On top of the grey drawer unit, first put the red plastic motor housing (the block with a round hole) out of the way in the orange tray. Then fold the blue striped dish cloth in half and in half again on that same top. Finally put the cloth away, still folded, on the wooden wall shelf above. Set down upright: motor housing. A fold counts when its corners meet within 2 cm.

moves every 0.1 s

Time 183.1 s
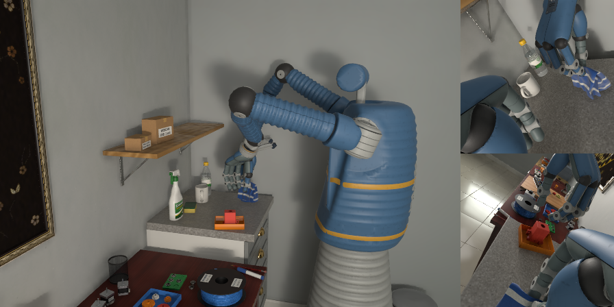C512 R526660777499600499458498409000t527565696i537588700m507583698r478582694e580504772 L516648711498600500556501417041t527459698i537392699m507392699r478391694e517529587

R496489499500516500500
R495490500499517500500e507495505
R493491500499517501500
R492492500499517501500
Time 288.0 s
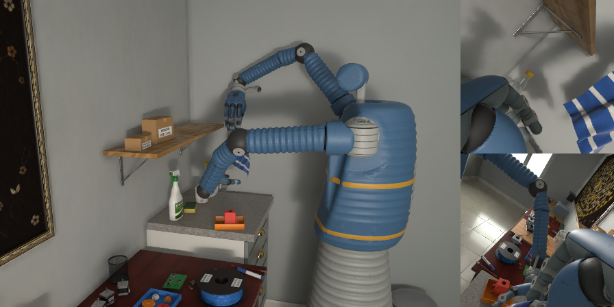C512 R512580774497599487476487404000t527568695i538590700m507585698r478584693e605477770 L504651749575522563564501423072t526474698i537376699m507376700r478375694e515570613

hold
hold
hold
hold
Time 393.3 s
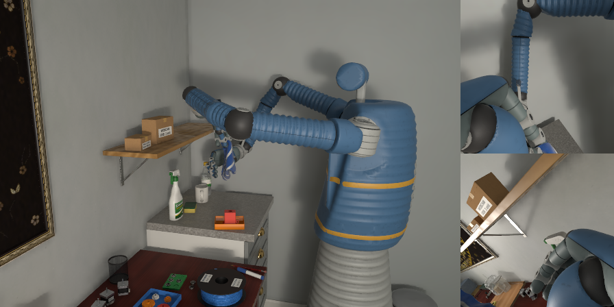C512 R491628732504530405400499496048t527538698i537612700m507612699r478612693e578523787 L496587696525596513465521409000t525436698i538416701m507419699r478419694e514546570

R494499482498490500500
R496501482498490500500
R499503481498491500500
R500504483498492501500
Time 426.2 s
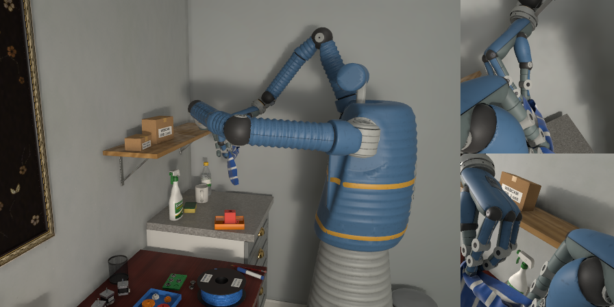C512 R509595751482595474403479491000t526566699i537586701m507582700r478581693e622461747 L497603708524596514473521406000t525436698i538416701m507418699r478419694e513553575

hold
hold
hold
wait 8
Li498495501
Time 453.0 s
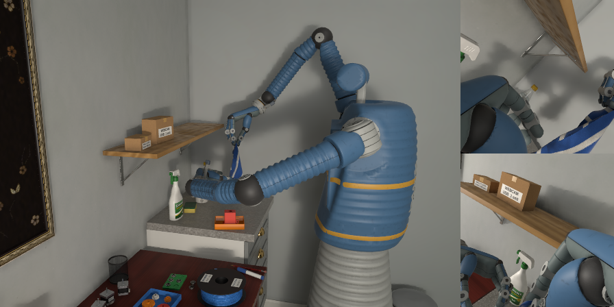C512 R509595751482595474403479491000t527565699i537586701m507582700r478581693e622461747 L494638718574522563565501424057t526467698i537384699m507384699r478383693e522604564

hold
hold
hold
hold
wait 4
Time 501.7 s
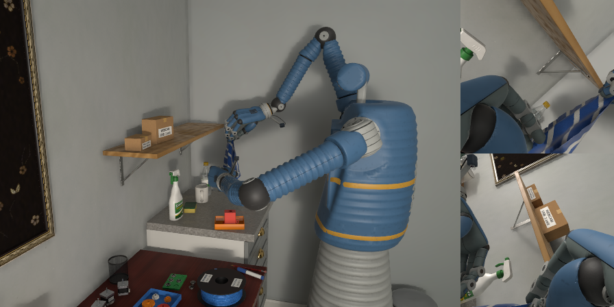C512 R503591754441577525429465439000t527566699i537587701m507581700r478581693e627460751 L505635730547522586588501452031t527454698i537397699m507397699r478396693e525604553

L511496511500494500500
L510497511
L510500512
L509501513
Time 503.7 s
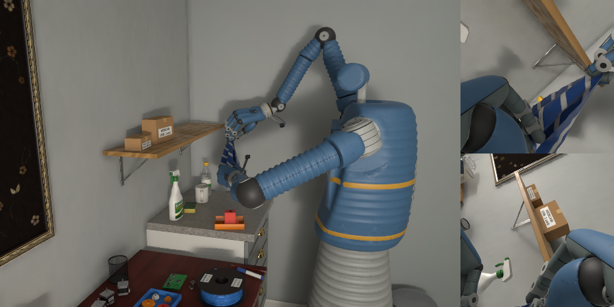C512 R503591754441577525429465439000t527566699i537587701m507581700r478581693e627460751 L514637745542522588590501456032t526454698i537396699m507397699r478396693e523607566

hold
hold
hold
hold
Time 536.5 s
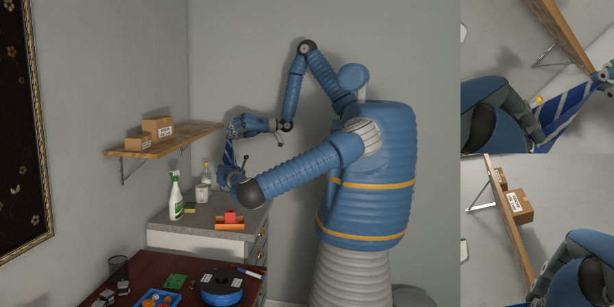C512 R503591771421548537439440448000t527566699i537587701m507581700r478581693e607474765 L513637746544522587589501455032t526454698i537396699m507397699r478396693e523608566

L487495503500506500500
L486495502500507500500
L486495502500507501500
L487495502500506501500
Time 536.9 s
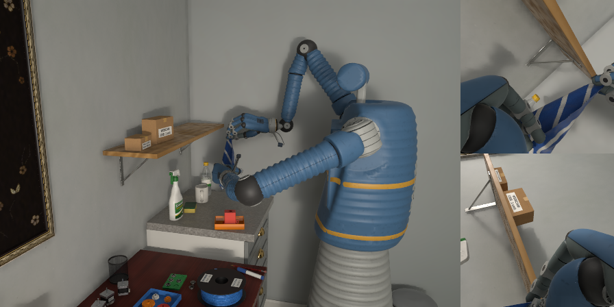C512 R503591771421548537439440448000t527566699i537587701m507581700r478581693e607474765 L509636747551522583585501447032t526454698i537396699m507397699r478396693e521606569

L489496503500506501500
L491496503500505500500
L493498505500503500500
L495499508
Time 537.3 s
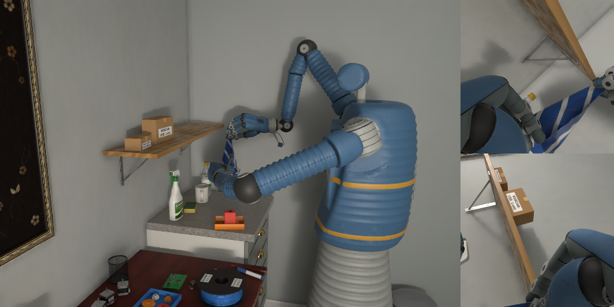C512 R503591771421548537439440448000t527566699i537587701m507581700r478581693e607474765 L506635748557522579581501441032t526454698i537396699m507397699r478396693e521605573

R501497498 L498499512
L500498515
L502498514
L504498513
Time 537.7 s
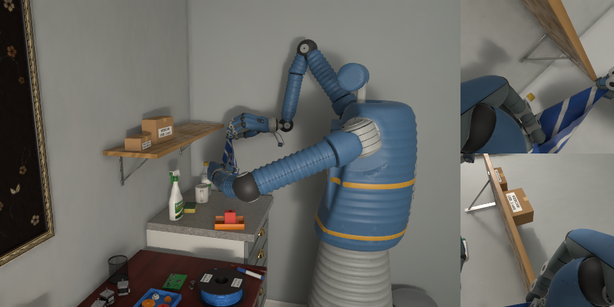C512 R503591771421548537439440448000t527566699i537587701m507581700r478581693e607474765 L505635753558522579581501441032t526454698i537396699m507397699r478396693e520605578

L507498511
L509498508
L511498506
L513498504
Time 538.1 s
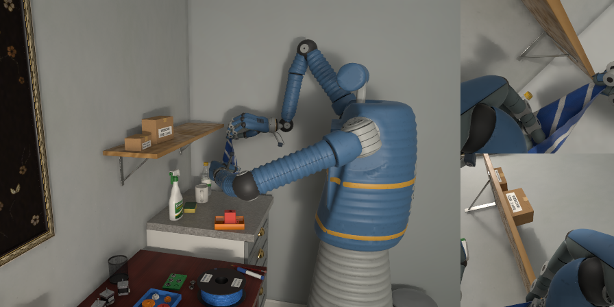C512 R503591771421548537439440448000t527566699i537587701m507581700r478581693e607474765 L507635757557522579581501441032t526454698i537396699m507397699r478396693e520605581

L512498503
L510498502
hold
hold
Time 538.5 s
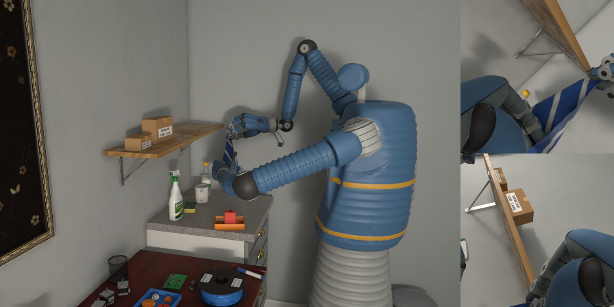C512 R503591771420548537439440448000t527566699i537587701m507581700r478581693e607474765 L510635758557522579581501442032t526454698i537396699m507397699r478396693e520605581

hold
hold
hold
hold
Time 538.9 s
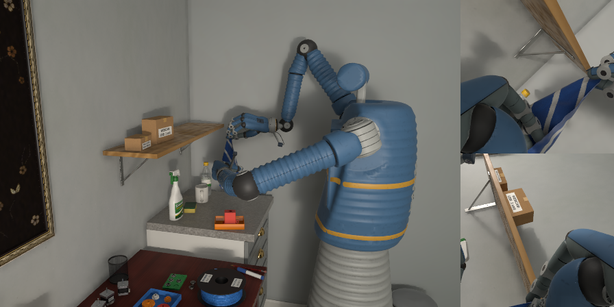C512 R503591771421548537439440448000t527566699i537587701m507581700r478581693e607474765 L510635758557522579581501441032t526454698i537396699m507397699r478396693e520605581

L502498498
hold
hold
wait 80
L500498500
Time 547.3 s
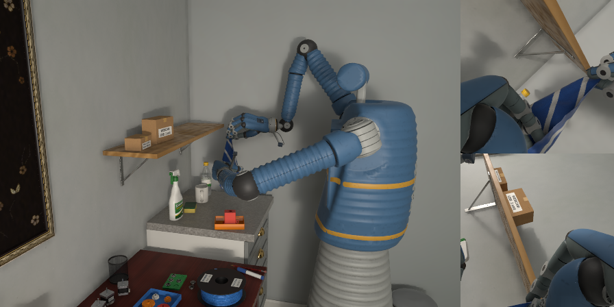C512 R503591771420548537439440448000t527566699i537587701m507581700r478581693e607474765 L511635758557522579581501441032t526454698i537396699m507397699r478396693e520605581

L499499501
L499499503
L500500505
L503500505
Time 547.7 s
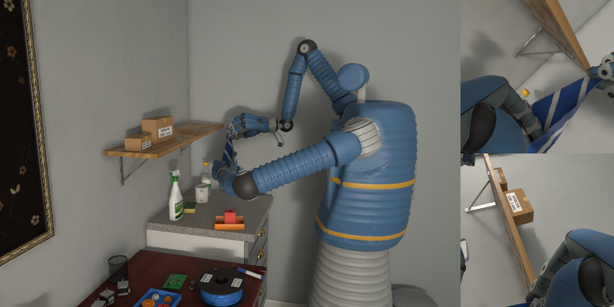C512 R503591771421548537439440448000t527566699i537587701m507581700r478581693e607474765 L510636759557522579581501441032t526454698i537396699m507397699r478396693e520606583

L506500505
hold
hold
hold
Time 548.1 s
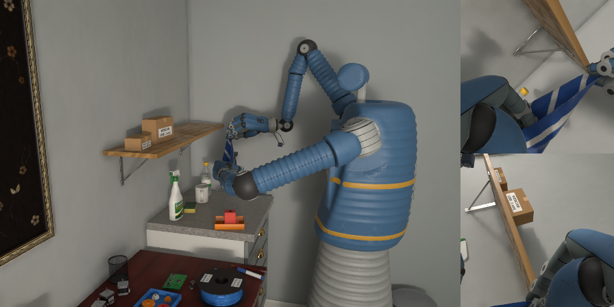C512 R503591771420548537439440448000t527566699i537587701m507581700r478581693e607474765 L512636761557522579581501441032t526454698i537396699m507397699r478396693e520606584

hold
hold
hold
hold
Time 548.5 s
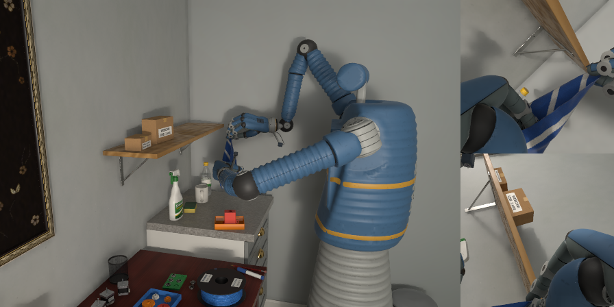C512 R503591771420548537439440448000t527566699i537587701m507581700r478581693e607474765 L511636761557522579581501441032t526454698i537396699m507397699r478396693e520606584

hold
hold
hold
hold
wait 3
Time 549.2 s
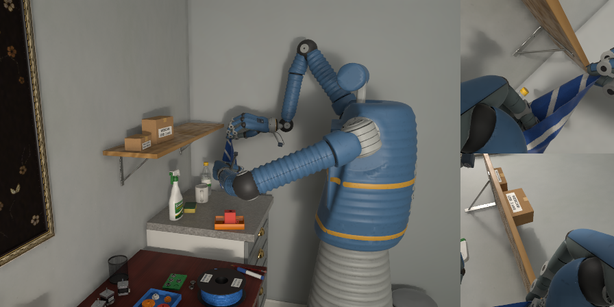C512 R503591771420548537439440448000t527566699i537587701m507581700r478581693e607474765 L511636761557522579581501441032t526454698i537396699m507397699r478396693e520606584

hold
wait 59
L500498497
L499497496
L497497494
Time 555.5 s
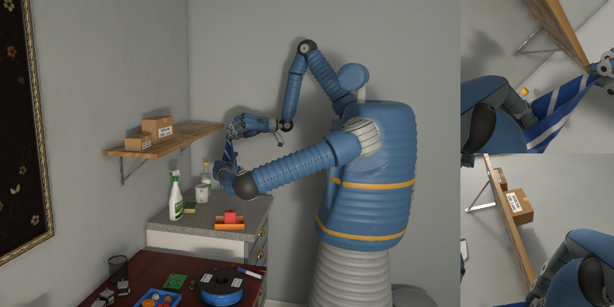C512 R503591771420548537439440448000t527566699i537587701m507581700r478581693e607474765 L511636760557522579581501441032t526454698i537396699m507397699r478396693e520606584

L496496493
L496496492
L496496492
L498497494
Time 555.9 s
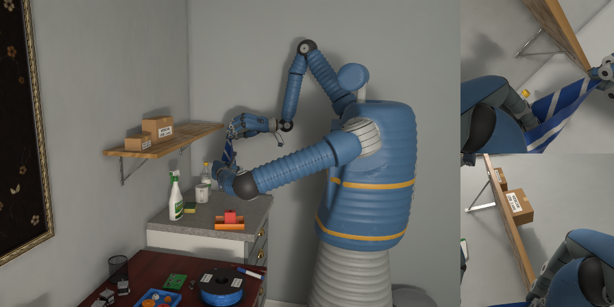C512 R503591771420548537439440448000t527566699i537587701m507581700r478581693e607474765 L510635758557522579581501441032t526454698i537396699m507397699r478396693e520605582

hold
hold
hold
hold
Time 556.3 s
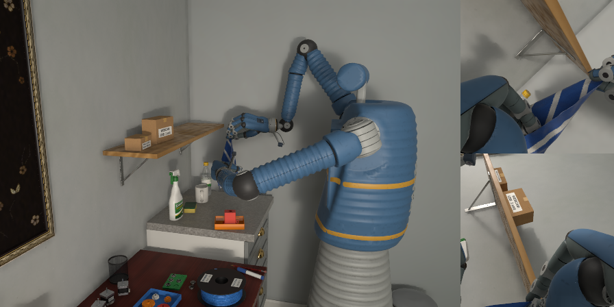C512 R503591771420548537439440448000t527566699i537587701m507581700r478581693e607474765 L509635758557522579581501441032t526454698i537396699m507397699r478396693e520605582

hold
hold
hold
hold
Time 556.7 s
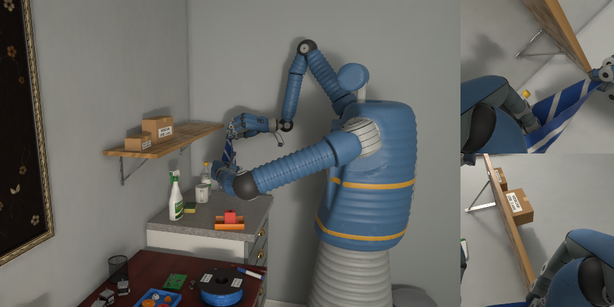C512 R503591771420548537439440448000t527566699i537587701m507581700r478581693e607474765 L509635758557522579581501441032t526454698i537396699m507397699r478396693e520605582

hold
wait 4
L500498497t500497500i500502500m500503500r500503500
L500497496t500495500i500504500m500505500r500505500
hold
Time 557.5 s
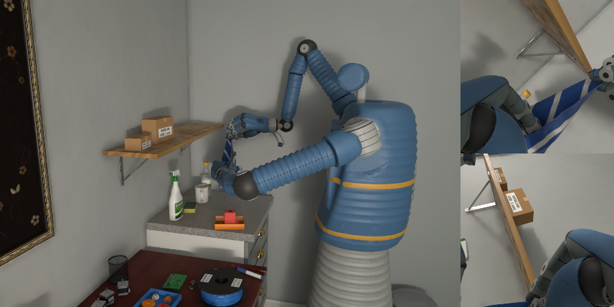C512 R503591771420548537439440448000t527566699i537587701m507581700r478581693e607474765 L509635758557522579581501441027t527452698i537398699m507399699r478398694e520605581

L500497498t500496500i500504500m500505500r500505500
Lt500496500i500504500m500505500r500505500
Li500504500m500505500r500505500
Lt500496500i500504500m500505500r500505500
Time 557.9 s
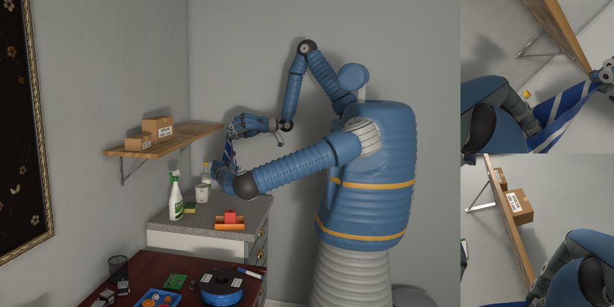C512 R503591771420548537439440448000t527566699i537587701m507581700r478581693e607474765 L509635757557522579581501441016t527447698i537403699m507406699r478405694e520605581

Lt500496500i500504500m500505500r500505500
Lt500496500i500504500m500505500r500505500
Lt499496500i500504500m500505500r500505500
Lt499496500i500504500m500505500r500505500
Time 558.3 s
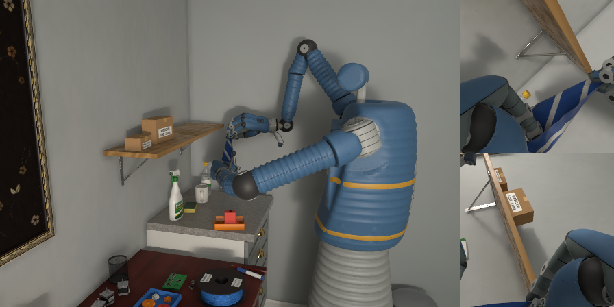C512 R503591771420548537439440448000t527566699i537587701m507581700r478581693e607474765 L509635757557522579581501441006t527442698i537408700m507412700r478411694e520605581

Lt500496500i500504500m500505500r500505500
Lt500496500i500504500m500505500r500505500
Lt500496500i500505500m500505500r500505500
Lt500496500i500505500
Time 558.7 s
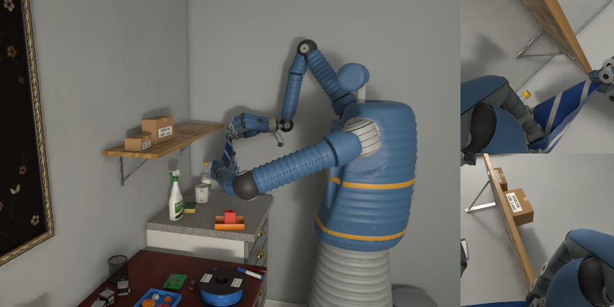C512 R503591771420548537439440448000t527566699i537587701m507581700r478581693e607474765 L509635757557522579581501441000t526437698i537413700m507418700r478417694e520605581

Lt500495500i500505500
Lt500494500i500506500
Lt500493498i500505498m500502499
Lt502482494i499512496m500504498
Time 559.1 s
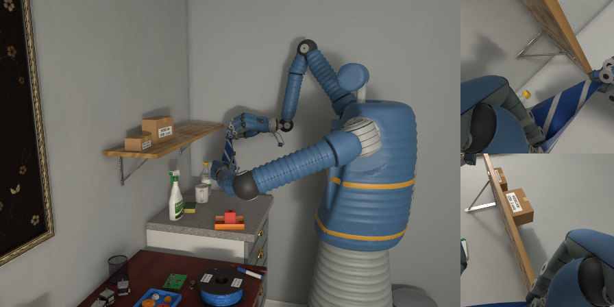C512 R503591771420548537439440448000t527566699i537587701m507581700r478581693e607474765 L509635757557522579581501441000t526437699i537415701m507419700r478419694e520605581

Lt503473490i499517493m501507496
Lt503471489i499519493m501508496
hold
hold
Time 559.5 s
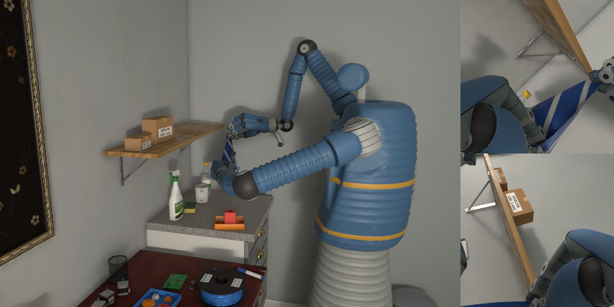C512 R503591771420548537439440448000t527566699i537587701m507581700r478581693e607474765 L509635757557522579581501441000t526436699i538415701m507420700r478419694e520605581

hold
hold
hold
hold
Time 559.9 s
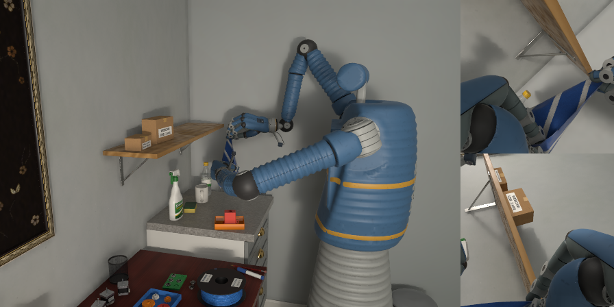C512 R503591771420548537439440448000t527566699i537587701m507581700r478581693e607474765 L509635757557522579581501441000t526435699i538415701m507420700r478419694e520605581

hold
hold
hold
hold
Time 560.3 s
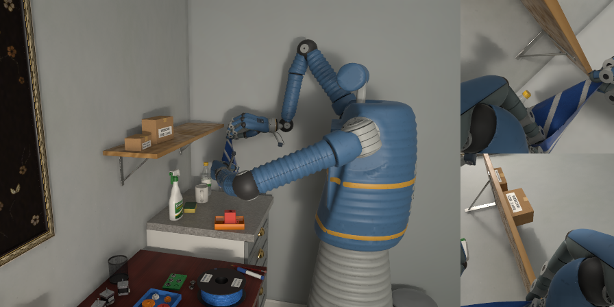C512 R503591771420548537439440448000t527566699i537587701m507581700r478581693e607474765 L509635757557522579581501441000t526435699i538415701m507420700r478419694e520605581

hold
hold
hold
hold
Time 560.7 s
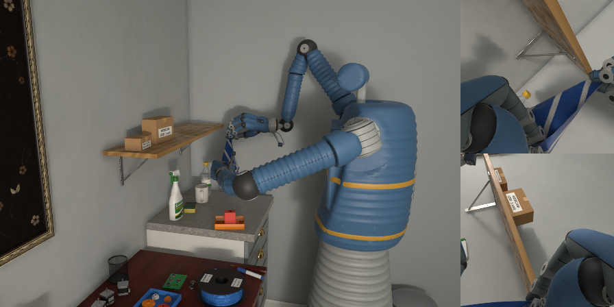C512 R503591771420548537439440448000t527566699i537587701m507581700r478581693e607474765 L509635757557522579581501441000t526435699i538415701m507420700r478419694e520605581

hold
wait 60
R501499499499500500500 L501497497499500501500
R502499500498500499500 L501497497498499502500
R502500502497501499500 L501495496497498503500
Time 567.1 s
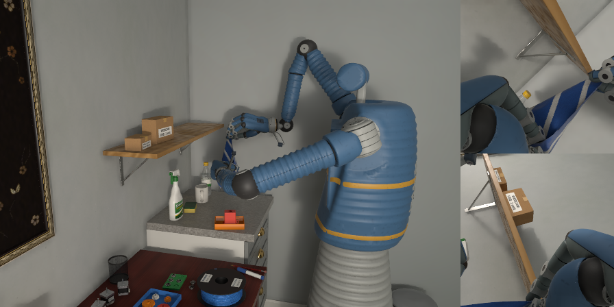C512 R503591771421549536439439449000t527566699i537587701m507581700r478581693e607474766 L509635757557523579581501442000t526435699i538415701m507420700r478419694e519604581

R503500504496502498500 L502495495495497504500
R504501506494503497500 L502493493494497506500
R505501506493503496500 L501493491492496507500
R506501506492503496500 L501492490491496508500
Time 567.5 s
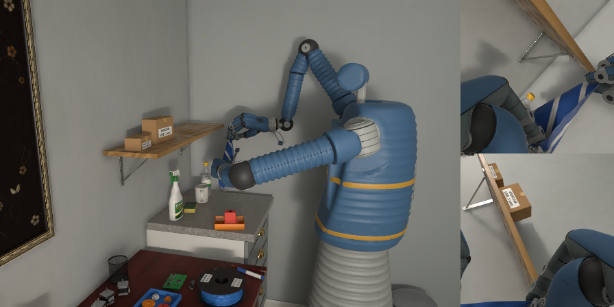C512 R504592773423553535436438454000t527566699i537587701m507581700r478581693e610473767 L509634756551531580584503445000t526435699i538415701m507420700r478419694e516593579

R507502506492503496500 L502491491490496508500
R507502506492504496500 L502492491490496508500
R507503506492504496500 L503492492490497508500
R507504506493504495500 L503492492490497508500
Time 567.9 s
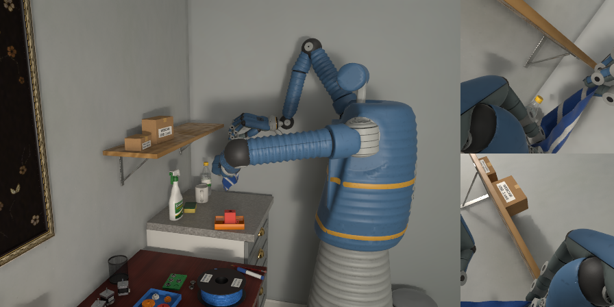C512 R506594776427560533431437463000t527566699i537587701m507581700r478581693e614472770 L508633753543543579587505451000t526435699i538415701m507420700r478419694e512572580

R507504506492503495500 L504491492490497508500e499433522
R507504506492503496500 L504492492490496508500
R508504506492503496500 L505493493490496508500
R508505506492504496500 L505493494489496508500
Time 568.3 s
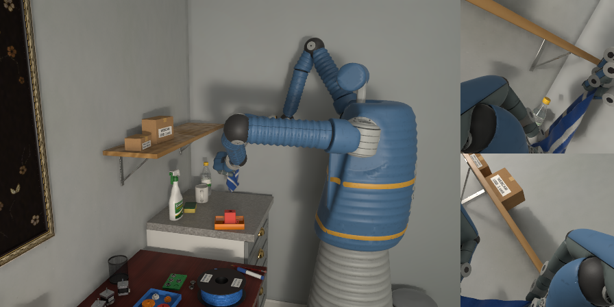C512 R508597778432567529427438472000t527566699i537587701m507581700r478581693e618471772 L509632750534554577589508455000t526435699i538415701m507420700r478419694e512551586

R508505505493504496500 L505493495489497508500
R508505504492504496500 L504492494489497508500
R508506503493503496500 L504493494490496508500
R508507503492503496500 L505492494490496508500
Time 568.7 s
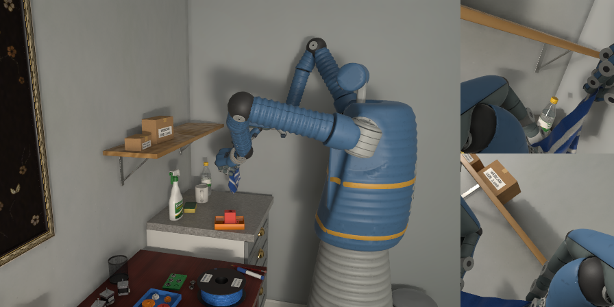C512 R511600780437573525423440481000t527566699i537587701m507581700r478581693e622471775 L509630748525565572591511459000t526435699i538415701m507420700r478419694e516532595

R508508504493503496500 L506493495490496508500
R509508504492504495500 L506493495489496508500
R509508504492504495500 L507494496489496508500
R508509504492504496500 L507494496490496508500
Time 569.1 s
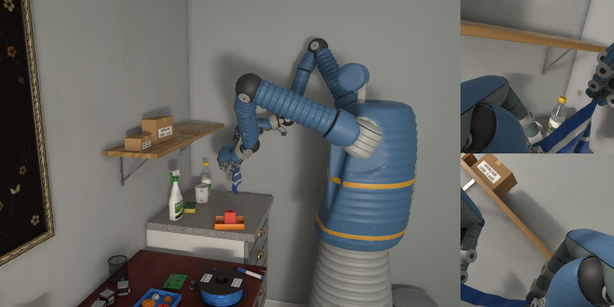C512 R514604782442579521419443490000t527566699i537587701m507581700r478581693e625471777 L510629746514575565592515463000t526435699i538415701m507420699r478419694e524515605

R508510503492503496500 L507494496490495508500
R508510503492503496500 L507495495490495507500
R509510502492503496500 L507495496490495507500
R510510502493504496500 L507495496490496508500
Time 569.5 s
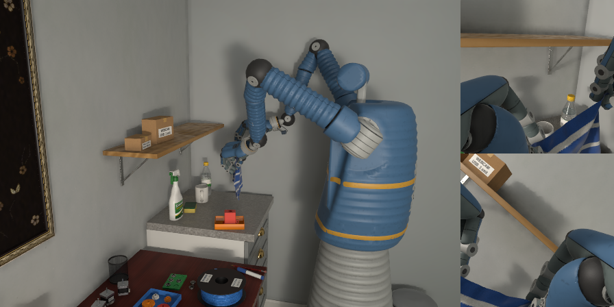C512 R516608783447583515416446498000t527566699i537587701m507581700r478581693e627472781 L511628744504582557592519467000t526435699i538415701m507420699r478419694e534503617

R510511502493504496500 L509495497490496508500
R509511502493504496500 L509495497490496508500
R509511502492503496500 L509496497490495508500
R509512502492503496500 L508495498490495508500
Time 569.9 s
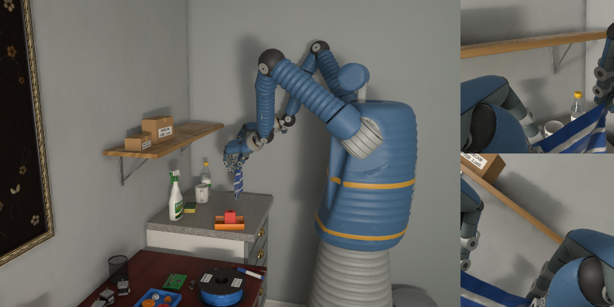C512 R519613784451587510413451507000t527566699i537587701m507581700r478581693e628474784 L512627742493587548592524469000t526435698i538415701m507420699r478419694e547493629

R510512502492503496500 L508496498490495508500e536487535
R510513502492503495500 L508496499490495508500e526494527
R510513501492504495500 L508497499490495507500e516501521
R509513499493504496500 L508497499491496507500e510504519
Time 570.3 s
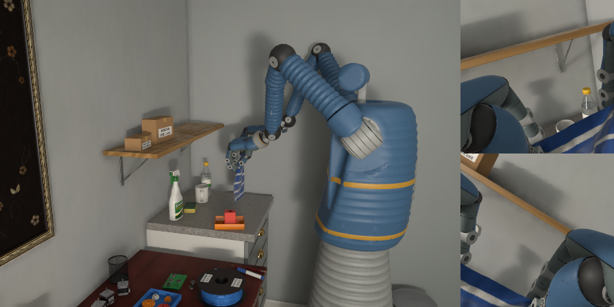C512 R523618785456590502411456514000t527566699i537587701m507581700r478581693e631476789 L513627741482591537592529473000t526435698i538415701m507420699r478419694e558489638

R509513499493504496500 L509497499491496507500e506507517
R508513498494503496500 L509498499492496507500e504508516
R508511499494503497500 L508498500493497506500e502509514
R506508499495502498500 L506499500495498504500e499510511
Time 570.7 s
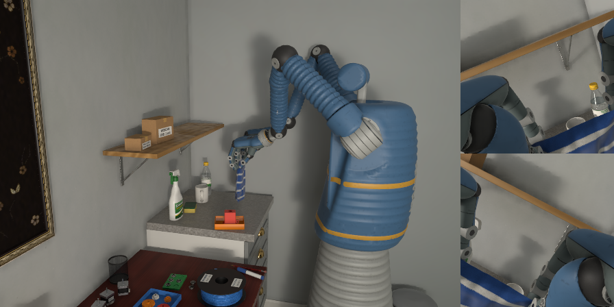C512 R525623785461592497410462521000t527566699i537587701m507581700r478581693e631479792 L515626740473592527590534474000t526435698i538415701m507420700r478419694e560490643

R505505499 L504498500497499503500e495509506
R503502499499500499500 L503499498498499501500e493508503
R502500498500500499500 L501498498
R501498498
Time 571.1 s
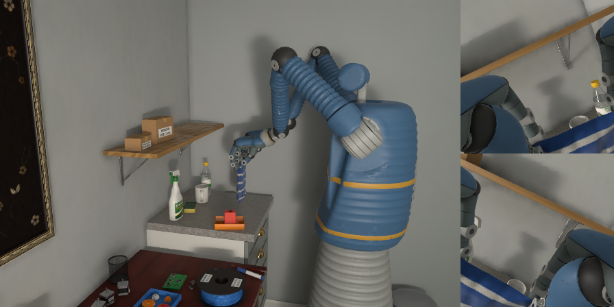C512 R527625785461592494410464523000t527566699i537587701m507581700r478581693e631480794 L516626740470593523590536474000t526435698i538415701m507420700r478419694e560491644

hold
hold
hold
hold
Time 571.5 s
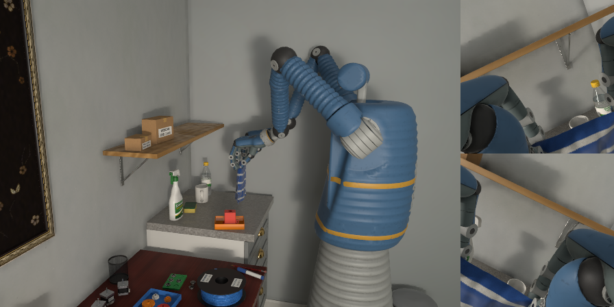C512 R527625785462592494410464523000t527566699i537587701m507581700r478581693e631479794 L516626740470593523590535474000t526435698i538415701m507420700r478419694e559491644

hold
hold
hold
hold
